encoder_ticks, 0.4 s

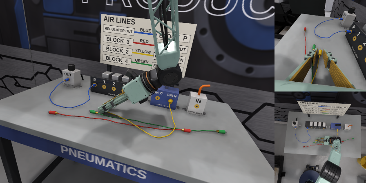R joints 25 65 85 -129 -65 32, 847 -116 889, 4 75 -66, 100 -6 0, 27. Torso joints 228. Camera 271 -383 1241, 90 20 -38, 26 -96 11
2329,2783,3013,577,1312,2408,27,228

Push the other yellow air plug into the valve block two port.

2329,2783,3014,577,1312,2408,0,228
